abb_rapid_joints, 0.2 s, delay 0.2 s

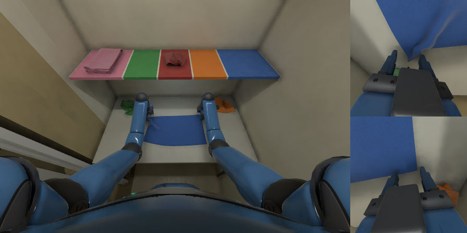R joints -1 31 70 0 -92 -94, 649 -203 857, 14 0 -99, 99 9 14, 60. L joints -2 28 77 0 -97 -118, 632 200 871, 14 0 -99, -86 50 -12, 60. Torso joints 684. Base. Head 0 54. Camera 104 0 1600, 58 0 -81, 0 -100 0
T_ROB_R: MoveAbsJ [-1.3,30.9,69.8,0.0,-92.3,-94.0], vmax, fine, tool0;
T_ROB_R: g_MoveTo 59.9;
T_ROB_L: MoveAbsJ [-1.7,28.2,76.8,-0.2,-96.9,-118.1], vmax, fine, tool0;
T_ROB_L: g_MoveTo 60.0;
Set_torso [684.3];
Set_base [0.0,0.0,0.0];
Set_head [0.1,54.3];

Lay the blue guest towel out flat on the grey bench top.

T_ROB_R: MoveAbsJ [-1.0,30.2,77.1,0.0,-98.1,-94.3], vmax, fine, tool0;
T_ROB_R: g_MoveTo 67.9;
T_ROB_L: MoveAbsJ [-1.1,27.8,83.6,0.2,-101.8,-115.4], vmax, fine, tool0;
T_ROB_L: g_MoveTo 68.0;
Set_base [0.1,0.0,0.0];
